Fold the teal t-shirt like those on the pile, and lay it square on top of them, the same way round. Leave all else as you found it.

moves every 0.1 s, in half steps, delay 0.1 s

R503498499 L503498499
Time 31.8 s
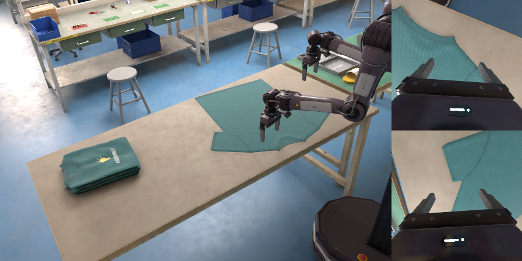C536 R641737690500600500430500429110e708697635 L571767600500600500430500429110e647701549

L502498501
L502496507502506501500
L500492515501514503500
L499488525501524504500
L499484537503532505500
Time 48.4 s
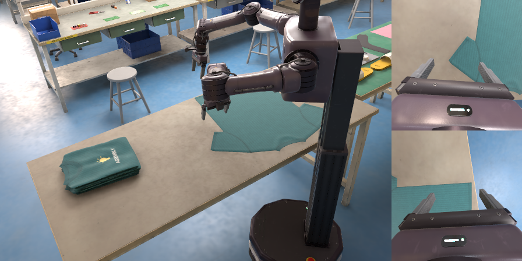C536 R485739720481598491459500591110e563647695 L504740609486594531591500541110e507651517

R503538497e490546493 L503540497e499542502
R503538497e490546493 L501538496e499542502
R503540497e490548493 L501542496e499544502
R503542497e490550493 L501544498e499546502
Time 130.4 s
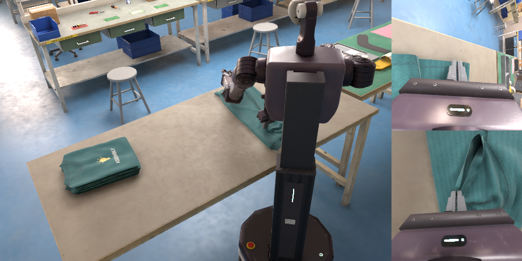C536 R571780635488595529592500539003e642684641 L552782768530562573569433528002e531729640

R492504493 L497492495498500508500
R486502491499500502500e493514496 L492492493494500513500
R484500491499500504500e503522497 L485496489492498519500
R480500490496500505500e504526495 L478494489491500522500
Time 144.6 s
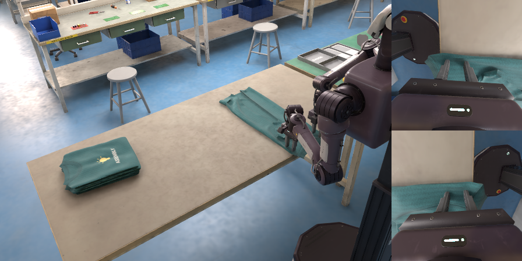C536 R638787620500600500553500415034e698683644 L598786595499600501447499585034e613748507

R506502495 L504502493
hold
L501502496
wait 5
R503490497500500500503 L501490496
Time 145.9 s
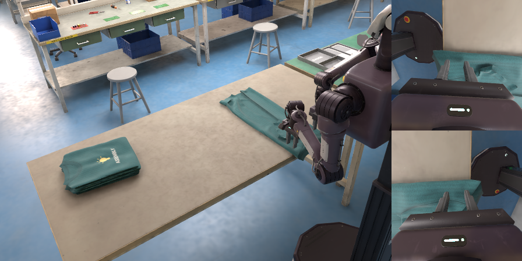C536 R638777621500600500554501416037e700678644 L597777596500600500447500585034e614747511

R474482536 L473480532
R467494544 L467494540499500497500
R461490553 L461492546
R456490560 L457492552
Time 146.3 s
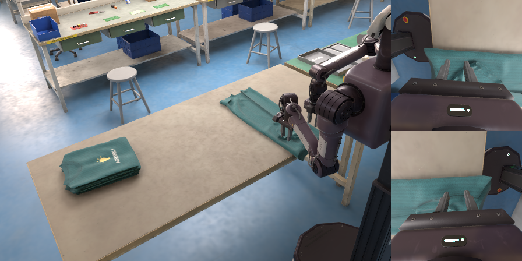C536 R632775630500600500554500416037e698676644 L591775603501600499447501585034e613747519

R455490566 L451492556500500500500
R451490571 L448490561498500499500
R448490574e444492491 L446490565e455474572
R446490573e437492487 L446490567500500500500e452470569
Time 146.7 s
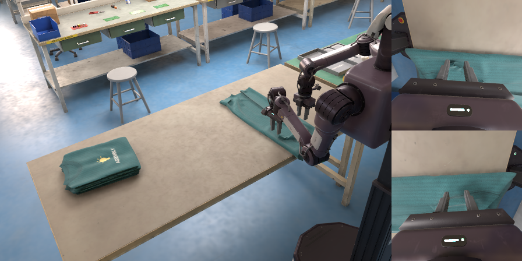C536 R621773645500600500554500416037e690675643 L580773617502600497447503585034e607744533

R446490573 L444490564500500500500
R451490571 L448488561500500500500
R454490567500502500500 L451490558500500500500
R458492560 L454490553500500500500
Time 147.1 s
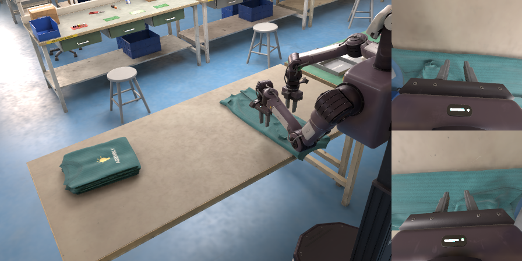C536 R610771662500600500554500416037e677674640 L568771631502600496447504585034e598737547

R462492555 L460492548500500500500
R469494547 L467492540
R476494537e409534434 L473492532500500500500
R486492519e439526448 L485494516
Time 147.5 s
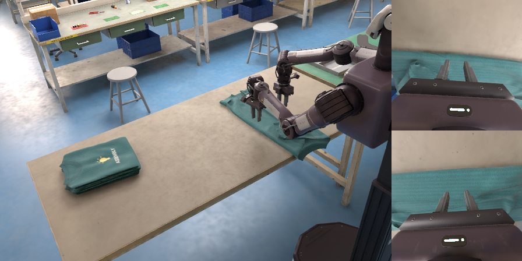C536 R601771673501600499553499415037e659678631 L560770642503600495447505585034e591727558

Re474512475
R506496495
R508498494502500501500
R508500494
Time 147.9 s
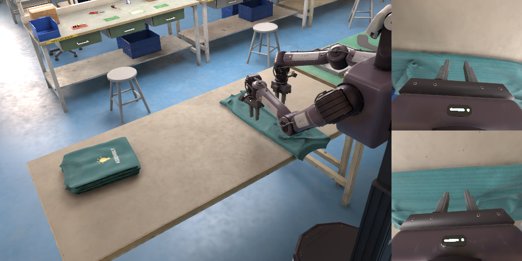C536 R599770675500600500554500416037e652680624 L559769643503600495447505585034e589724560

hold
hold
L501498498
B501500500
B505499500
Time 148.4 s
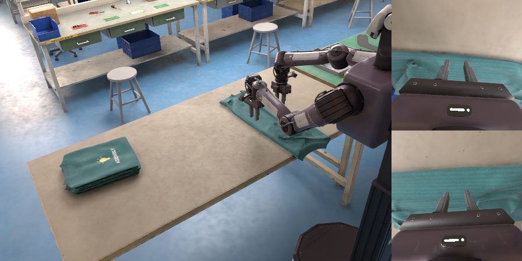C536 R599770676500600500554500416037e653680625 L558770643503600495447505585034e589724561

B511499500
B517498500
B522498500
B527497500
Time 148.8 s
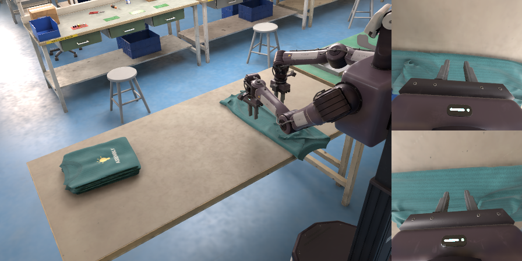C536 R597770680500600500554500416037e649680631 L556769648503600496447505585034e586724567

B532496500
B535496501
B538496501
B541496500
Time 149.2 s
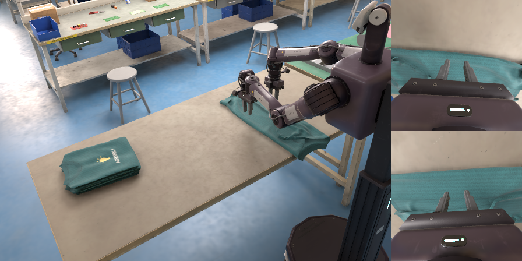C536 R591770691500600500554500416037e644680641 L550769659503600495447505585034e581724577

B544495500
B545495500
B545495501
B545495501
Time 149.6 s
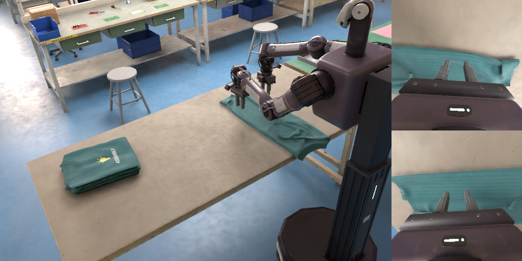C536 R583770709500600500554500416037e636680658 L542770676503600495447505584034e573724594

B544495500
B542495500
B540495500
B537496501
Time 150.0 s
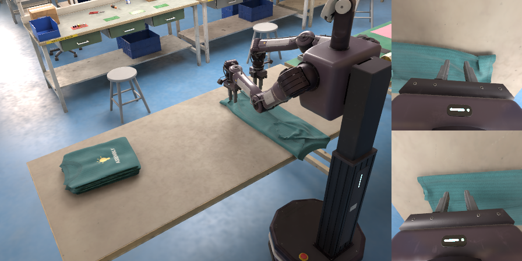C536 R574770726500600500554500416037e627680675 L533770693503600495447505584034e564724611

B534497501
B530497500
B525497500
B519498500
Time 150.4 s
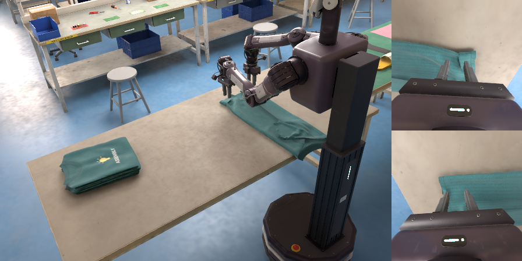C536 R567770740500600500554500416037e621680689 L526770707503600495447505584034e557724624

B514498500
B509499500
R509496490
hold
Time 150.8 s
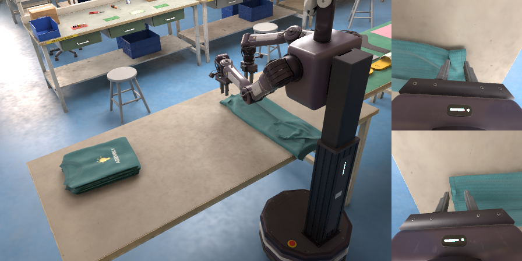C536 R564770746500600500554500416037e618680695 L523769713503600495447505584034e554724630

hold
hold
hold
hold
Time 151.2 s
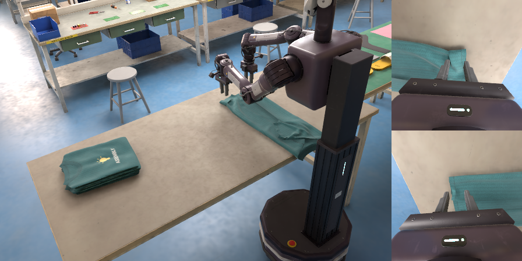C536 R564769745500600500554500416037e618680695 L523769712503600495447505584034e554724630

hold
hold
R506498494 L501500496
R508512494 L501514498
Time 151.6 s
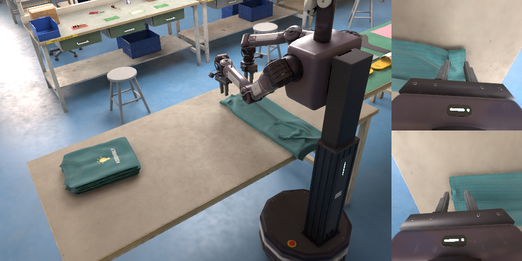C536 R564770745500600500554500416037e617680695 L523770713503600495447505584034e554724630

R509528492 L500528500
R510540495 L500540500
R509544497 L500544500
R510540495 L498542499
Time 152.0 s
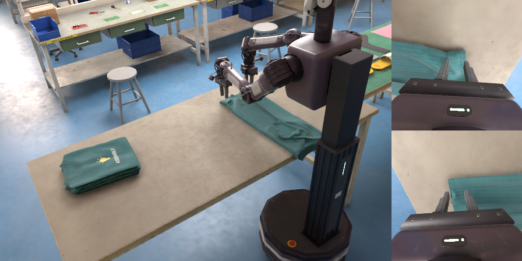C536 R564776746500600500554500416037e616684693 L523775713503600495447506584034e554724630

R509532492e503518497 L498532499
R508522494 L501522498
R508512496 L503514499
R506510494 L503510497
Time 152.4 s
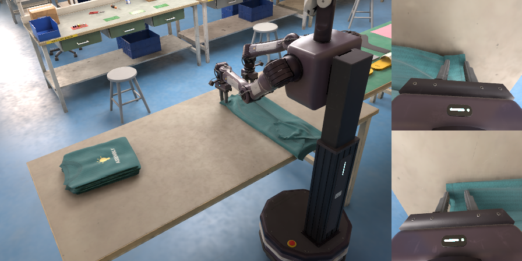C536 R565784746500600500554500416037e616689691 L522783714503600495447506584034e553723631

R506510494499502502497e502508501 L501510496
R506510495500500500496e504506499 L501512496
R508508496500500500509 L501510498
L503508497
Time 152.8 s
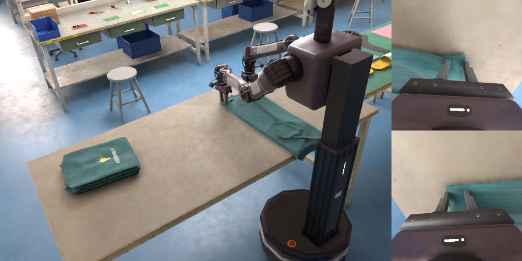C536 R565786746500600500554500416037e616690691 L522786714503600495447505584034e553723631

R506502495 L503506497
hold
hold
hold
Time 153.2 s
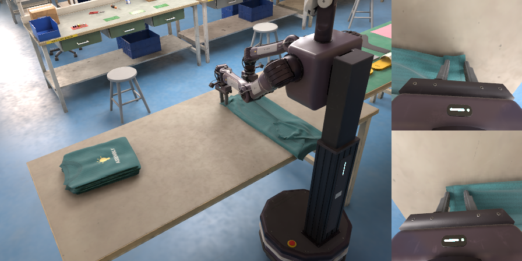C536 R565787746500600500554500416036e616690691 L522786714503600495447505584034e553722631

hold
R512502489502500501490 L505504491500500500490
R514502483502500501490 L509504486500500500490
R511502485500500500490 L508506488500500500490
L504504493500500500490
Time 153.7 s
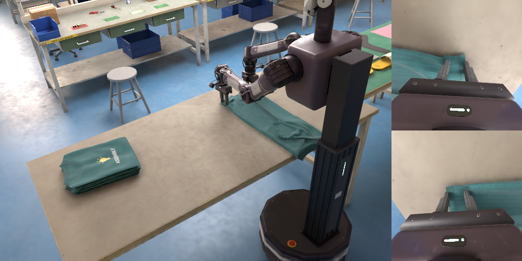C536 R566787745499600501554501416036e618688694 L523786713503600495447505584030e553724630

hold
R506502494498500499493 L501506496500500500497
hold
hold
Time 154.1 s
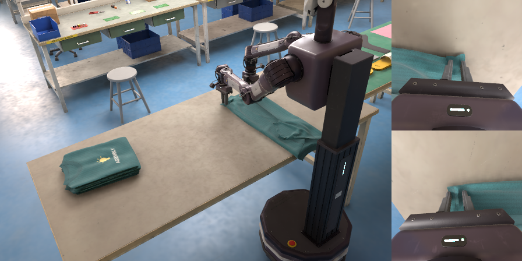C536 R566787744499600500554501416026e619688694 L523786712503600495447505584019e553724630

R506502495500500500504
R506502495
hold
hold
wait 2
